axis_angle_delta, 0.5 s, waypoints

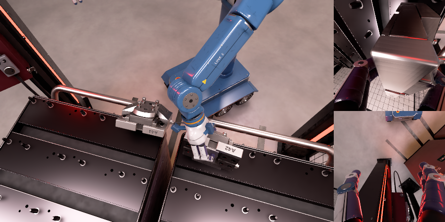R 662 -222 188, -1 0 -100, 0 100 0, 126, tips 0 -75 146, 12 74 147, -12 74 147. L 538 664 115, -8 50 -86, -77 -57 -27, 62, tips 0 78 138, 12 -1 138, -12 -2 140. Camera 711 801 815, -17 -42 -89, -87 48 -6

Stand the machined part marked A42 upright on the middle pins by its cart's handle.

right position: -0.2 -0.3 0.1; rotation: 0.60 -0.80 -0.01 0.3
left position: -1.4 1.1 6.8; rotation: -0.51 0.79 0.35 3.3; gripper: 4.7; thumb: 0.0 -9.7 -1.1; index: 0.0 -0.7 -11.9; middle: 0.0 -1.0 -12.0
